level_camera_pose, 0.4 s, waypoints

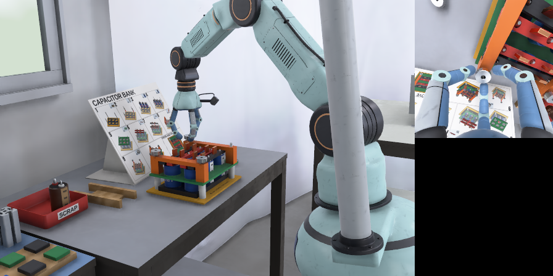R -71 360 1368, 0 100 -1, -62 0 -79, 37, tips 0 -26 146, 23 14 146, -23 13 147. Base. Camera 493, -1 26 97, 100 2 0
R482590592500600499438500421037t500500500i500500500m500500500 B500500500

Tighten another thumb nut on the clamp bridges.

R482590592500600500527500404028t500504500i496497500m504497500
